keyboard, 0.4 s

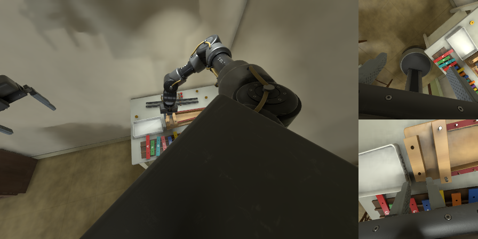R -80 703 473, -13 99 -3, 97 13 21, 29. L -473 316 209, 0 100 0, 66 0 75, 110. Base. Head -49 57. Camera 819, 0 84 54, 100 0 0

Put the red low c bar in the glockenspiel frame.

R> a70 f4 s51 i1 e2 l3 z6
